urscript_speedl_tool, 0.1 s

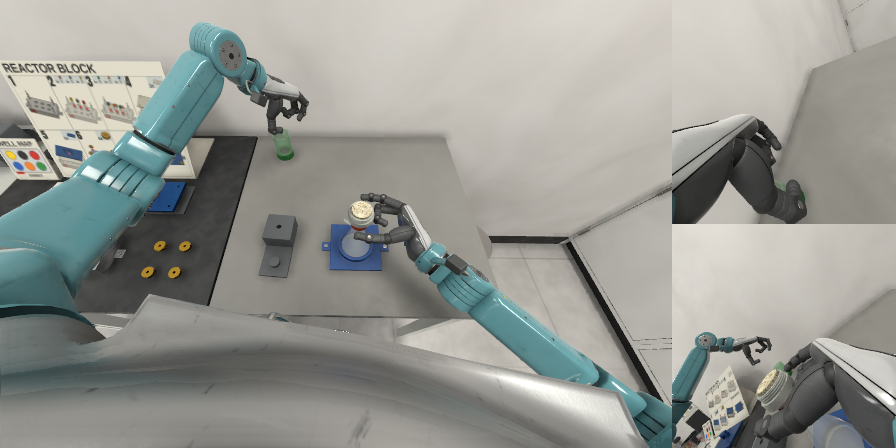R 57 384 248, -98 0 19, 19 0 98, 54, tips 15 0 124, 15 94 125, 6 44 74. L -117 371 513, 0 100 -1, -66 0 -75, 32, tips 16 -14 109, 16 -79 109, 6 -44 74. Base. Head 11 59. Camera 538, 0 86 51, 100 0 0

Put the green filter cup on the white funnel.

speedl(in_tool([0.000, 0.000, 0.000, 0.00, 0.00, 0.00]), a=5) # right
rq_move(113) # right
set_thumb([0.000, 0.000, 0.000]) # right
set_index([0.000, 0.000, 0.000]) # right
set_middle([0.000, 0.000, 0.000]) # right
speedl(in_tool([-0.230, -0.111, 0.060, 0.02, 0.03, -1.19]), a=5) # left
rq_move(168) # left
set_thumb([0.000, 0.000, 0.000]) # left
set_index([0.000, 0.000, 0.000]) # left
set_middle([0.000, 0.000, 0.000]) # left
set_base([0.000, 0.000, 0.00])
set_head([0.00, 0.00])
